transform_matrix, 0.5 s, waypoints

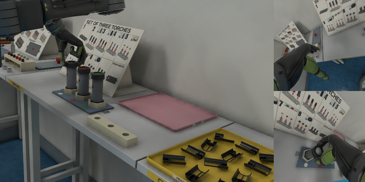R 449 -108 129, 0 1 -100, 78 -62 -1, 40, tips 14 19 124, 24 74 125, 6 74 125, -10 42 56, -22 42 51. L 391 217 181, 0 -1 -100, -100 0 0, 96, tips 15 12 123, 21 -106 124, 4 -106 125, -13 -107 122, -28 -104 102. Base. Camera -523 -882 422, 85 42 -31, 46 -88 7
right matrix: 0.625 0.781 -0.002 0.449 0.781 -0.625 0.010 -0.108 0.007 -0.008 -1.000 0.129; gripper: 0.040; thumb: 0.014 0.019 0.124; index: 0.024 0.074 0.125; middle: 0.006 0.074 0.125; ring: -0.010 0.042 0.056; little: -0.022 0.042 0.051
left matrix: 0.000 -1.000 0.001 0.391 -1.000 0.000 -0.006 0.217 0.006 -0.001 -1.000 0.181; gripper: 0.096; thumb: 0.015 0.012 0.123; index: 0.021 -0.106 0.124; middle: 0.004 -0.106 0.125; ring: -0.013 -0.107 0.122; little: -0.028 -0.104 0.102
base: 0.000 0.000 0.000

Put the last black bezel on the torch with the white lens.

right matrix: 0.994 -0.114 -0.003 0.448 -0.114 -0.994 0.004 -0.107 -0.003 -0.004 -1.000 0.128; gripper: 0.025; thumb: 0.016 0.036 0.121; index: 0.023 0.065 0.124; middle: 0.006 0.065 0.123; ring: -0.011 0.043 0.056
left matrix: 0.001 -1.000 -0.002 0.391 -1.000 -0.001 0.002 0.217 -0.002 0.002 -1.000 0.181
